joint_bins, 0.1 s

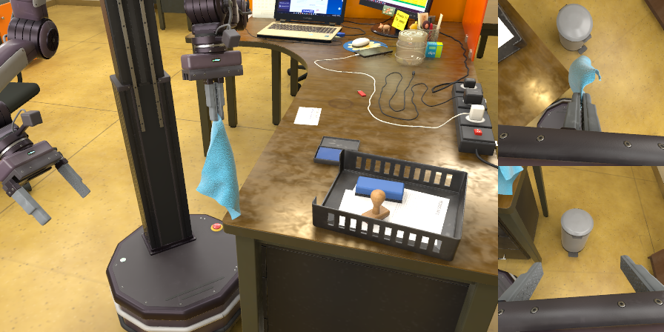R joints -9 4 34 90 -69 -36 -20, 449 -294 911, 56 41 -72, 74 -64 21, 110. L joints 1 2 -27 109 -14 -92 42, 450 27 1015, 28 -10 -96, 0 -99 10, 2. Torso joints 916. Camera 1209 -262 1403, -76 36 -54, 45 89 -4

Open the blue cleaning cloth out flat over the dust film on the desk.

128 128 128 128 128 128 128 255 134 126 118 118 132 131 134 1 128
